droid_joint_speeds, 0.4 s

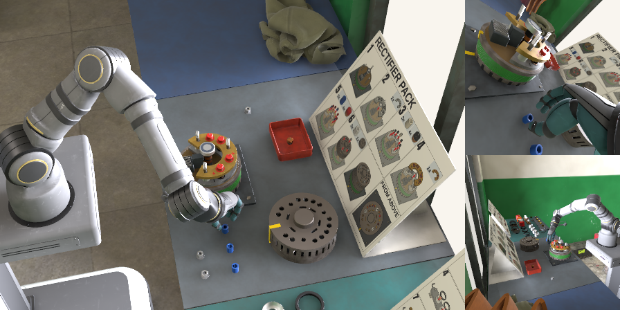R joints 162 -46 113 109 86 75 -120, 453 -153 45, 0 0 -100, 82 57 0, 26, tips 13 20 104, 20 58 105, 5 59 105. Torso joints 495. Base. Camera 315 -1001 1279, 12 64 -76, 98 -21 -2

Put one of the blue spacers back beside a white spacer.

[0.00, -0.01, 0.02, 0.02, 0.03, -0.03, 0.00, 0.68, 0.000, 0.000, 0.000, 0.000, 0.000, 0.000, 0.000, 0.000, 0.000, 0.000, 0.000, 0.000, 0.000]
